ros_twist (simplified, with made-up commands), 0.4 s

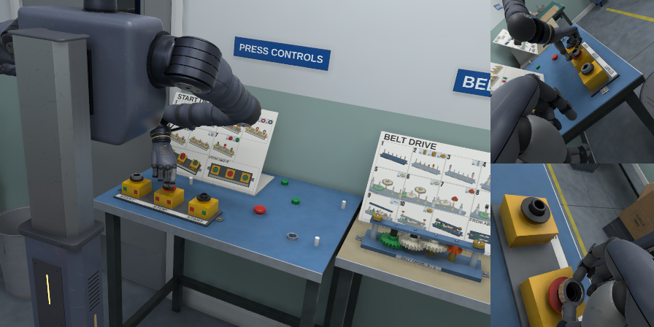R 324 -28 67, 2 1 -100, -77 -64 -2, 16, tips 16 25 107, 17 67 108, 7 45 63, -10 43 56, -22 42 51. L 398 359 171, -5 -26 -97, 16 95 -26, 19, tips 15 -23 125, 15 -70 125, 6 -43 74, -10 -41 66, -22 -39 59. Camera -843 -676 700, 88 30 -38, 36 -93 8

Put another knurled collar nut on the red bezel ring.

right_twist: {linear: {x: 0.001, y: 0.000, z: -0.010}, angular: {x: 0.00, y: 0.00, z: 0.00}}
right_gripper: {position: 0.001}
right_thumb: {thumb_x: 0.005, thumb_y: 0.000, thumb_z: 0.000}
right_index: {index_x: 0.000, index_y: 0.000, index_z: 0.000}
right_middle: {middle_x: 0.000, middle_y: 0.000, middle_z: 0.000}
right_ring: {ring_x: 0.000, ring_y: 0.000, ring_z: 0.000}
right_little: {little_x: 0.000, little_y: 0.000, little_z: 0.000}
left_twist: {linear: {x: 0.000, y: 0.000, z: 0.000}, angular: {x: 0.00, y: 0.00, z: 0.00}}
left_gripper: {position: 0.019}
left_thumb: {thumb_x: 0.000, thumb_y: 0.000, thumb_z: 0.000}
left_index: {index_x: 0.000, index_y: 0.000, index_z: 0.000}
left_middle: {middle_x: 0.000, middle_y: 0.000, middle_z: 0.000}
left_ring: {ring_x: 0.000, ring_y: 0.000, ring_z: 0.000}
left_little: {little_x: 0.000, little_y: 0.000, little_z: 0.000}
